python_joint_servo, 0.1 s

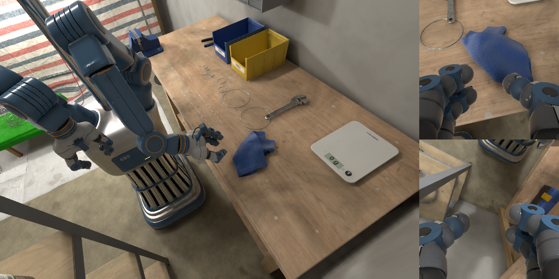R joints -33 15 -2 114 -19 62 -72, 360 -41 196, 0 0 -100, -39 92 0, 40, tips 0 -32 116, 16 31 118, -15 30 117. L joints -41 47 -44 113 115 -51 49, 470 301 100, 14 81 -56, 99 -17 0, 30, tips 0 27 116, 15 -26 117, -15 -26 117. Torso joints 160. Camera 825 170 642, -58 18 -80, 47 87 -14
right.servo_j([-0.572, 0.269, -0.043, 1.997, -0.329, 1.075, -1.253])
right.gripper.move(0.040)
right.move_thumb(0.000, -0.032, 0.116)
right.move_index(0.016, 0.031, 0.118)
right.move_middle(-0.015, 0.030, 0.117)
left.servo_j([-0.714, 0.818, -0.764, 1.979, 2.010, -0.898, 0.857])
left.gripper.move(0.030)
left.move_thumb(0.000, 0.027, 0.116)
left.move_index(0.015, -0.026, 0.117)
left.move_middle(-0.015, -0.026, 0.117)
torso.move(0.160)

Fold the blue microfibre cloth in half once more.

left.servo_j([-0.659, 0.651, -0.721, 1.937, 2.100, -0.911, 0.642])
left.move_index(0.015, -0.027, 0.117)
